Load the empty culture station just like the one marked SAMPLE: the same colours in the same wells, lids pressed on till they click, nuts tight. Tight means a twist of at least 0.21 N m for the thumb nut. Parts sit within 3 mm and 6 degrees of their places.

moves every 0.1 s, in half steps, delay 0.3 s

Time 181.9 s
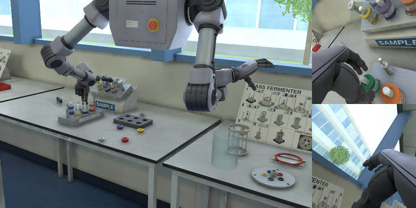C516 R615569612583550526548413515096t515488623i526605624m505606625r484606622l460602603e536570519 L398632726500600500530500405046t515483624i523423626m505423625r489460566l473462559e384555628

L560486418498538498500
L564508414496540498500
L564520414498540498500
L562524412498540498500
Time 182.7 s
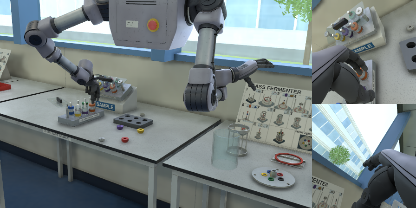C516 R615569612583550526548413515096t515488623i526605624m505606625r484606622l460602603e536570519 L418625697500600500484500401046t515483624i523423626m505423625r489460566l473462559e369530624

L562526412498540498500
L558526414498542498500
L558526416498540498500
L560526414498540500500
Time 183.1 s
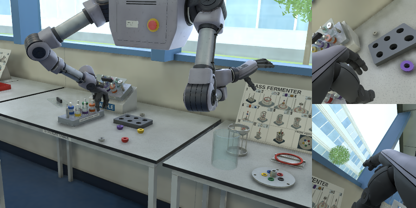C516 R615569612583550526548413515096t515488623i526605624m505606625r484606622l460602603e536570520 L431630679499600500456500410046t515483624i523423626m505423625r489460566l473462559e376542602

L562524416500540500500
L562524416498542500500
L558524418498540498500
L554526418498540498500
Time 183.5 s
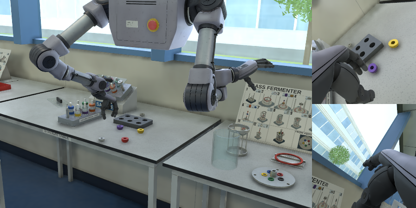C516 R615569612583550526548413515096t515488623i526605624m505606625r484606622l460602603e536570520 L443635661499600501432500427046t515483624i523423626m505423625r489460566l473462559e388550583

L552528419498540500500
L551528425496536500500
L544526439496530498500
L533526454498522498500
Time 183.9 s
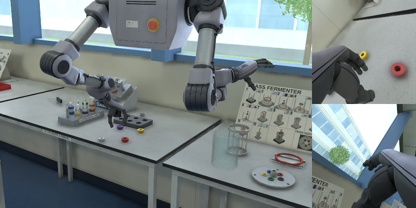C516 R615569612583550526548413515096t515488623i526605624m505606625r484606622l460602603e536570520 L454640646499600501415500447046t515483624i523423626m505423625r489460566l473462559e404554569

L520520471498514500500
L509510487
hold
hold
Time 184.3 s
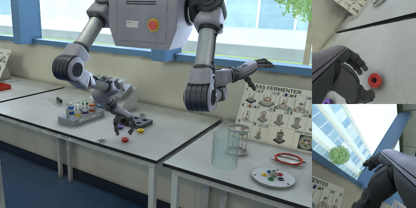C516 R615569612583550526548413515096t515488623i526605624m505606625r484606622l460602603e536570520 L464646632500600501405500468046t515483624i523423626m505423625r489460566l473462559e417556561

hold
L500510498
L500518498
L500522498
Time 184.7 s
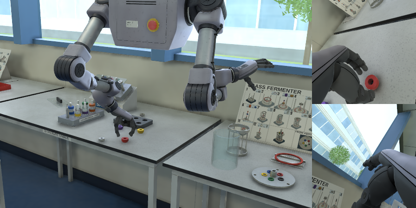C516 R615569612582550526548413515096t515488623i526605624m505606625r484606622l460602603e536570519 L464647631500600500405500469046t515483624i523423626m505423625r489460566l473462559e419557561

L500520498
L500518498
L502512498
L502506500
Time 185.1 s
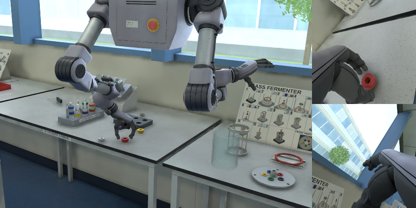C516 R615569612582550526548413515096t515488623i526605624m505606625r484606622l460602603e536570519 L464650630500600500405500469046t515483624i523423626m505423625r489460566l473462559e420558561

hold
hold
hold
Lt500497500i500504500m500503500
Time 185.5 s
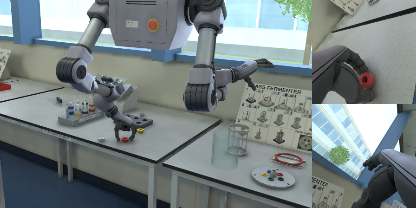C516 R615569612582550526548413515096t515488623i526605624m505606625r484606622l460602603e536570519 L465652630500600500405500469046t515483624i523423626m505423625r489460566l473462559e420559562

Lt500493500i499508500m500507500
Lt500490500i499510500m500510500
Lt500489500i499506500m500511500
Lt500495500i499506500m500505500
Lt501494499i500506499m500503499
Lt502476492i499514496m500511495r500500498l500500498
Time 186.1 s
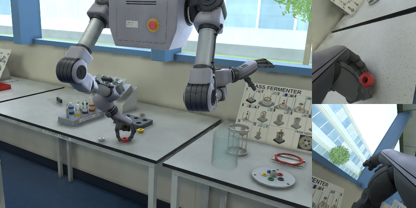C516 R615569612582550526548413515096t515488623i526605624m505606625r484606622l460602603e536570519 L465652630500600500405500469031t515476624i522431626m505431625r489460566l473462559e420559562

Lt505461483i498521492m500518491r500500497
L498494504t505460482i498522492m500519491r500500497l500500497
L497484512t505460482i498524491m500520491r500500497
L490474529500502500500t505462483r500500497l500500498
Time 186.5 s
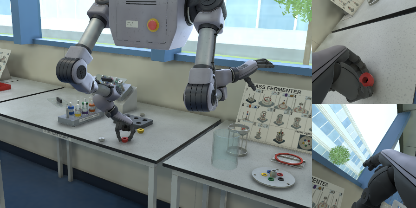C516 R615569612582550526548413515096t515488623i526605624m505606625r484606622l460602603e536570519 L465652630500600500405500469027t515475624i522433626m505433625r489460565l473462558e420559562

L480468551500504500500t504464485i498522492m500519492r500500497l500500498
L471464576500504500500t504468488i498519494m500516494r500500497l500500498
L467464594500506500500t503471490i499517495m500515495r500499497l500499498
L465466602500508500500t503474491i499516495m500514495l500499498
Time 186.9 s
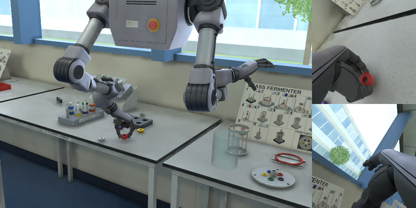C516 R615569612582550526548413515096t515488623i526605624m505606625r484606622l460602603e536570519 L463648634500600500405500470026t515474624i522433626m505434625r489460561l473462555e417559564

L459468601500508500500t503476492i499515495m500513495r500499498l500499498
L451470599500506500500t503478493i499514496m500512495r500499499l500499498
L447468597500506500500t503479494m500511496r500499499
L441466598500506500500t503477493r500498499l500499499
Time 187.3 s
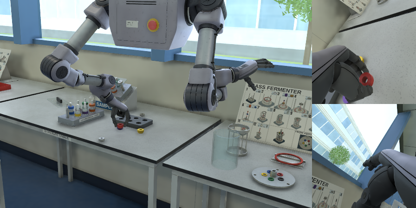C516 R615569612582550527548413515096t515488623i526605624m505606625r484606622l460602603e536570519 L456641654500600500403500475026t514474624i522433626m505433626r488459557l473461553e399560583

L438468592502508498500t503474492i499515496m500512495
L432470586502508498500t503472490i499516495m500513494
L426470579500508500500t503470489i499518494m500515494
L423468575500508500500t503469489
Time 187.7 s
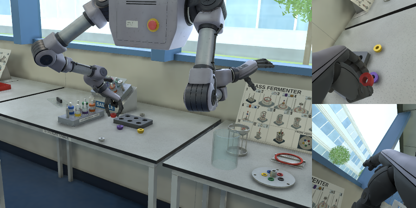C516 R615569612582550527548413515096t515488623i526605624m505606625r484606622l460602603e536570519 L444634675500600499402500479027t515475624i522433626m505434625r488457556l472460551e379550612

L421470567500506502500t503468488
L422472559498506502500
L416472558498506500500t504470489
L412470560500506498500
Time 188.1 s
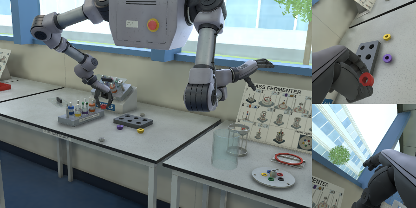C516 R615569612582550527548413515096t515488623i526605624m505606625r484606622l460602603e536570519 L429628691500600500401500485026t514475624i522433626m505434625r488457556l472460551e370525641

L406470556500506498500t504472490i499516495m500514494
L402476551498508500500
L405488546498508500500t504473491m500513495
L417502534
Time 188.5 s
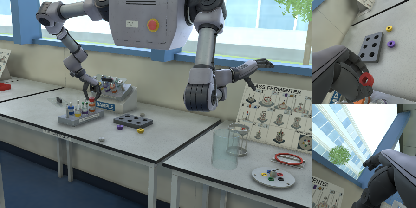C516 R615569612582550527548413515096t515488623i526605624m505606625r484606622l460602603e536570519 L410622704500600501401500489026t514475624i522433626m505434625r488457556l472460551e373510656

L446520522500502502500
L471528514500502502500i499515495
L492522503
hold
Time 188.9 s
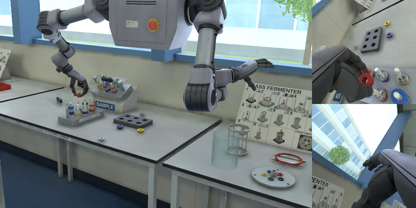C516 R615569612582550527548413515096t515488623i526605624m505606625r484606622l460602603e536570519 L391620713501600500400501494026t515475624i522433626m505434625r488457556l472460551e373520653

hold
hold
L504502500
L508504501
